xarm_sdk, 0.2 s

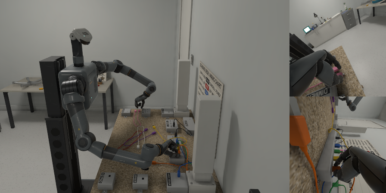R 653 -255 54, 86 6 -51, 11 95 28, 0, tips 16 36 123, 25 59 125, 6 45 63, -14 43 56. L 395 483 36, -1 12 -99, 99 12 0, 9, tips 17 -29 123, 25 -64 125, 6 -44 75, -13 -40 66. Base. Camera 497 -1399 808, -3 94 -34, 100 3 0
right.set_servo_cartesian([652.7, -255.1, 54.5, 151.3, 54.2, 149.7])
right.set_gripper_position(0)
right.move_thumb(15.6, 35.6, 122.5)
right.move_index(24.6, 59.4, 125.2)
right.move_middle(5.6, 44.8, 63.3)
right.move_ring(-13.6, 43.0, 56.2)
left.set_servo_cartesian([395.1, 483.1, 36.2, 179.9, -7.2, 96.9])
left.set_gripper_position(78)
left.move_thumb(16.6, -28.7, 123.4)
left.move_index(25.1, -64.4, 125.0)
left.move_middle(5.6, -43.8, 74.8)
left.move_ring(-13.1, -40.5, 66.3)
base.move(0.0, 0.0, 0.0)

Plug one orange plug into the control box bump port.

right.set_servo_cartesian([653.6, -258.6, 48.3, 152.4, 54.0, 150.3])
right.move_thumb(24.4, 63.7, 110.4)
right.move_index(22.5, 25.6, 106.8)
right.move_middle(5.6, 44.8, 63.2)
right.move_ring(-13.4, 42.4, 56.5)
left.set_servo_cartesian([396.5, 482.1, 36.4, 180.1, -7.3, 96.9])
left.set_gripper_position(81)
left.move_thumb(16.7, -28.8, 123.4)
left.move_index(25.7, -64.8, 124.3)
left.move_middle(5.6, -43.7, 74.3)
left.move_ring(-13.2, -40.5, 66.4)
